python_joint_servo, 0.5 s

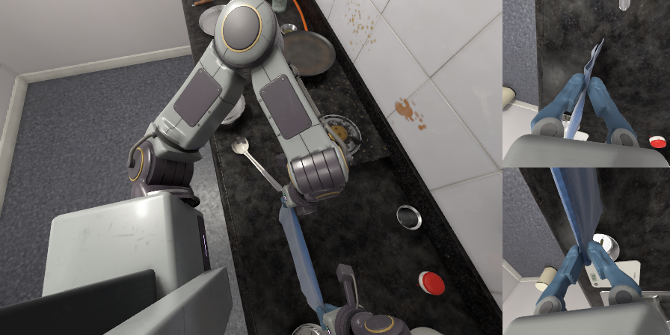R joints 141 17 47 121 44 -38 -83, 298 -119 233, -16 0 -99, 99 2 -16, 2. L joints 130 27 62 122 63 -34 94, 292 129 234, -15 -1 -99, 99 1 -15, 2. Torso joints 573. Base. Camera 173 54 740, 8 35 -93, 97 -23 0
right.servo_j([2.454, 0.303, 0.821, 2.117, 0.772, -0.672, -1.451])
right.gripper.move(0.002)
left.servo_j([2.270, 0.469, 1.078, 2.135, 1.102, -0.597, 1.633])
left.gripper.move(0.002)
torso.move(0.573)
base.move(0.000, 0.000, 0.000)

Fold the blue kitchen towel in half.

right.servo_j([2.480, 0.390, 0.937, 2.414, 0.742, -0.606, -1.213])
right.gripper.move(0.000)
left.servo_j([2.273, 0.543, 1.189, 2.451, 1.036, -0.577, 1.928])
